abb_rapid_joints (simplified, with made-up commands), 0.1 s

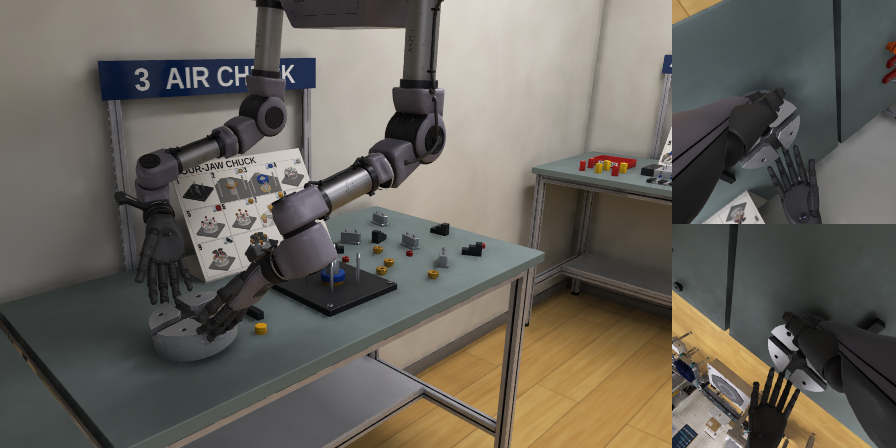R joints -1 2 78 66 -69 74, 411 -71 1015, 17 98 12, 21 9 -97, 32, tips 55 104 74, 30 143 97, 5 160 93, -21 150 90, -44 122 86. L joints -6 0 83 63 -64 77, 405 62 1014, 26 -96 11, -21 6 98, 33, tips 55 -104 74, 30 -143 97, 5 -161 92, -21 -151 87, -44 -120 89. Torso joints 767. Base. Camera 872 925 1410, -64 -71 -30, -74 67 1
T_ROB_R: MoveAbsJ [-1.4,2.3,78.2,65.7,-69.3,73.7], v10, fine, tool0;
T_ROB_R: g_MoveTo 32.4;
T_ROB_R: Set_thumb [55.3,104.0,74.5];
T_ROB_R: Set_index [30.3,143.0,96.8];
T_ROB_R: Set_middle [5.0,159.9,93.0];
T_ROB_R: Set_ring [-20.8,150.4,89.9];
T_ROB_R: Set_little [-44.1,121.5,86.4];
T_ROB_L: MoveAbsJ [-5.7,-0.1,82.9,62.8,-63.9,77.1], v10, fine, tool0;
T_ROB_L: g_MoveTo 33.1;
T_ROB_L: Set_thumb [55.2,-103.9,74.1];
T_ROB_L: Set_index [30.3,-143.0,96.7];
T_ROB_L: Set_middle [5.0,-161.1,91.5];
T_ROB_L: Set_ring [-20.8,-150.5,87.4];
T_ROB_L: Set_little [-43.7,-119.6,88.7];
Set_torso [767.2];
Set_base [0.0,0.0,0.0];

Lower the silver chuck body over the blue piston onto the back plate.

T_ROB_R: MoveAbsJ [-0.9,2.2,77.1,71.1,-70.2,72.6], v300, fine, tool0;
T_ROB_R: g_MoveTo 18.0;
T_ROB_R: Set_thumb [55.0,103.9,74.6];
T_ROB_R: Set_index [30.7,143.3,97.4];
T_ROB_R: Set_middle [5.0,149.2,106.0];
T_ROB_R: Set_ring [-19.8,140.0,102.2];
T_ROB_R: Set_little [-44.3,122.0,85.9];
T_ROB_L: MoveAbsJ [-5.2,0.0,81.8,68.9,-64.7,75.4], v300, fine, tool0;
T_ROB_L: g_MoveTo 18.1;
T_ROB_L: Set_thumb [55.2,-103.9,74.2];
T_ROB_L: Set_index [30.7,-142.6,97.5];
T_ROB_L: Set_middle [5.0,-149.8,106.6];
T_ROB_L: Set_ring [-19.9,-143.0,97.9];
T_ROB_L: Set_little [-44.5,-121.9,85.4];
